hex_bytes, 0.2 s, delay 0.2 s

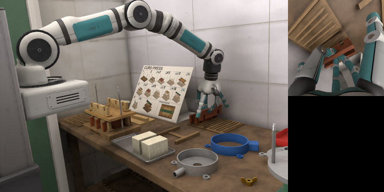R 268 342 1173, -11 98 14, -60 -18 78, 8, tips 0 -13 145, 103 -33 137, 6 10 145, -7 10 145, -104 -34 137. Base. Camera 423, -2 21 98, 100 9 0

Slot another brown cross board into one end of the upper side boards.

9A39F570580E802802FFF8008008007D180F81E80080080080080080081E80C814800800800
